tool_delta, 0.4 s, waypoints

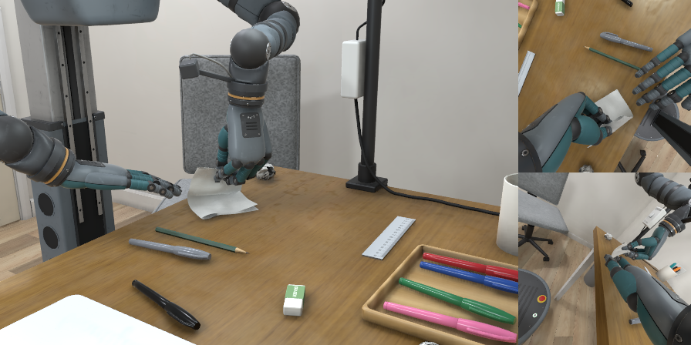R -229 341 812, 19 97 13, 79 -23 57, 29, tips 55 104 74, 27 143 96, 5 153 102, -18 145 98, -40 123 85. L -69 289 902, -39 74 54, -33 -66 67, 0, tips 14 -39 125, 22 -50 126, 4 -49 126, -13 -47 122, -28 -49 109. Camera 1085, 0 30 95, 100 2 0

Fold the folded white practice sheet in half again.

R500500500500500500501t501500500i500500500m500500500r500500500 L497486499483502500500t502484494i499509497m500504497r500500500l500500500
